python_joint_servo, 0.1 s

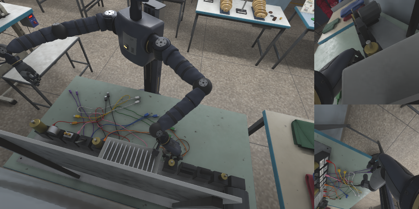R joints 86 29 -81 28 -66 99 -103, 656 -243 154, -24 91 -34, 9 -33 -94, 10, tips 18 29 107, 18 65 108, 6 43 74, -10 41 66, -22 40 59. L joints 74 81 -93 92 51 -89 140, 437 626 29, 20 11 -97, 46 -89 0, 14, tips 17 -27 106, 17 -67 108, 7 -44 74, -10 -41 63, -22 -39 60. Torso joints 654. Base. Camera 683 678 862, -46 -34 -82, -65 76 5
right.servo_j([1.506, 0.501, -1.414, 0.493, -1.145, 1.722, -1.793])
right.gripper.move(0.010)
right.move_thumb(0.018, 0.029, 0.107)
right.move_index(0.018, 0.065, 0.108)
right.move_middle(0.006, 0.043, 0.074)
right.move_ring(-0.010, 0.041, 0.066)
right.move_little(-0.022, 0.040, 0.059)
left.servo_j([1.297, 1.406, -1.622, 1.604, 0.890, -1.557, 2.445])
left.gripper.move(0.014)
left.move_thumb(0.017, -0.027, 0.106)
left.move_index(0.017, -0.067, 0.108)
left.move_middle(0.007, -0.044, 0.074)
left.move_ring(-0.010, -0.041, 0.063)
left.move_little(-0.022, -0.039, 0.060)
torso.move(0.654)
base.move(0.000, 0.000, 0.000)

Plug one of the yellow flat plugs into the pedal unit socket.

right.gripper.move(0.011)
right.move_thumb(0.017, 0.028, 0.106)
right.move_index(0.018, 0.066, 0.108)
right.move_middle(0.006, 0.044, 0.074)
left.servo_j([1.304, 1.414, -1.615, 1.613, 0.891, -1.568, 2.437])
left.move_thumb(0.017, -0.026, 0.106)
left.move_ring(-0.010, -0.041, 0.065)
left.move_little(-0.021, -0.039, 0.060)
